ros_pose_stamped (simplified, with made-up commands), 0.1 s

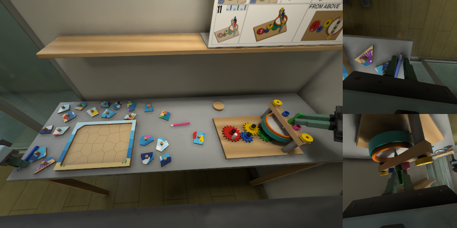R 436 -454 896, 57 67 -48, -76 64 0, 16. L 374 537 775, 0 0 -100, 15 99 0, 21. Base. Head -3 52. Camera 211 -4 1236, 62 -3 -78, -5 -100 0
right_pose: {position: {x: 0.4364, y: -0.4539, z: 0.8962}, orientation: {x: -0.364, y: 0.781, z: 0.213, w: 0.461}}
right_gripper: {position: 0.0163}
left_pose: {position: {x: 0.3741, y: 0.5366, z: 0.7745}, orientation: {x: 0.076, y: 0.997, z: 0.001, w: 0.001}}
left_gripper: {position: 0.0209}
base: {forward: 0.0000, left: 0.0000, turn_left: 0.000}
head: {pan: -0.050, tilt: 0.899}

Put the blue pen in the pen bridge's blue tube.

right_pose: {position: {x: 0.4368, y: -0.4539, z: 0.8961}, orientation: {x: -0.363, y: 0.781, z: 0.212, w: 0.462}}
right_gripper: {position: 0.0160}
left_pose: {position: {x: 0.3743, y: 0.5368, z: 0.7710}, orientation: {x: 0.076, y: 0.997, z: 0.001, w: 0.001}}
base: {forward: -0.0001, left: 0.0001, turn_left: 0.000}
head: {pan: -0.052, tilt: 0.899}
